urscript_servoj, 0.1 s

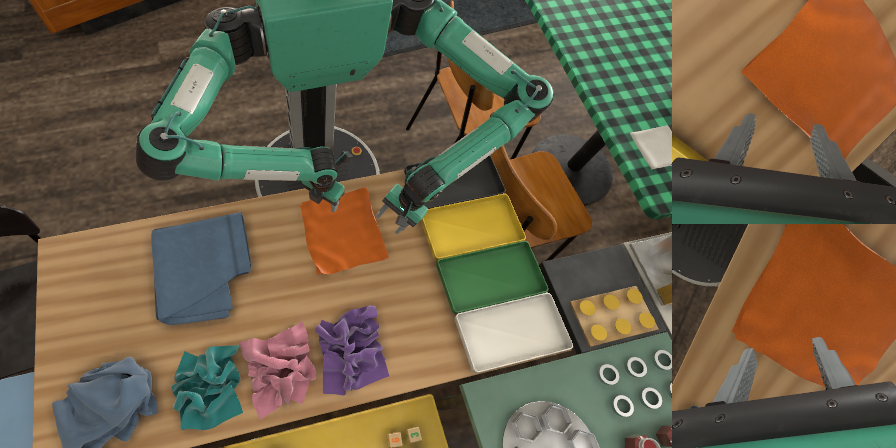R joints 100 31 -114 120 -92 67 -45, 453 -87 110, -2 4 -100, 74 67 2, 60. L joints 80 38 -92 105 -92 68 14, 556 83 106, 0 -31 -95, -79 -59 19, 60. Torso joints 642. Base. Camera 1034 -239 1293, -39 13 -91, 25 97 3
servoj([1.7376, 0.5384, -1.9959, 2.0941, -1.6004, 1.1659, -0.7823]) # right
rq_move(115) # right
servoj([1.3988, 0.6588, -1.6021, 1.8263, -1.6126, 1.1876, 0.2439]) # left
rq_move(117) # left
set_torso([0.642])
set_base([0.000, 0.000, 0.0000])

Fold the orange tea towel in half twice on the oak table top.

servoj([1.7321, 0.5868, -1.9990, 2.0803, -1.5863, 1.1303, -0.7006]) # right
servoj([1.4099, 0.6490, -1.6205, 1.8489, -1.6219, 1.1860, 0.1485]) # left
set_base([0.000, 0.000, -0.0003])
